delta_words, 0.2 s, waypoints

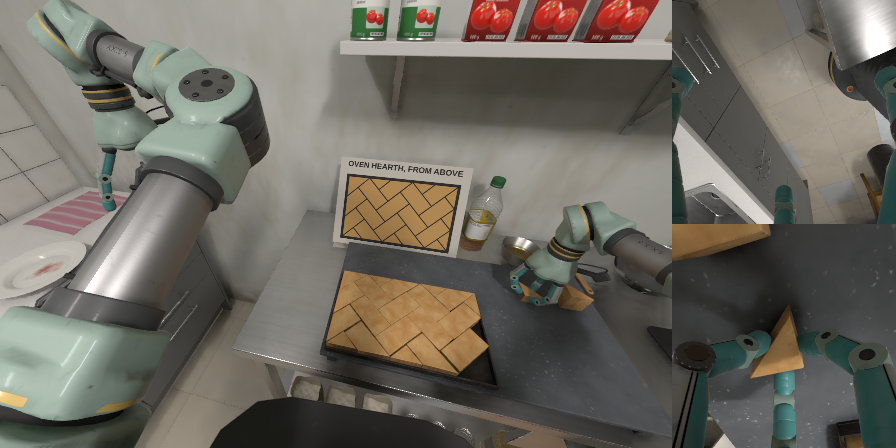R 514 545 385, 0 100 0, -84 0 -54, 24, tips 0 -20 146, 17 10 146, -18 10 146. L -364 247 430, 0 100 0, 99 0 -14, 142, tips 0 82 147, 71 -41 147, -71 -41 147. Base. Camera 627, 0 63 78, 100 0 0

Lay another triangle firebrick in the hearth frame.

R up 2 close 15t500508496i491494496m510494495 L right 0 tipaway 0 B500500500
